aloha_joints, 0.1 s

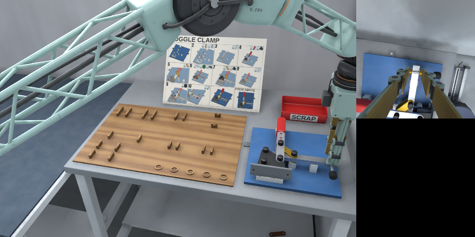R joints 84 64 55 0 61 38, 139 -1033 83, 0 -1 -100, -85 53 -1, 37. Torso joints 154. Base. Camera -472 -406 744, 81 -20 -55, -28 -96 -6
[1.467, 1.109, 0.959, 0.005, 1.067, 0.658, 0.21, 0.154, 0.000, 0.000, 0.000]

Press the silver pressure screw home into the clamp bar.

[1.467, 1.113, 0.961, 0.004, 1.061, 0.658, 0.00, 0.154, 0.000, 0.000, 0.000]
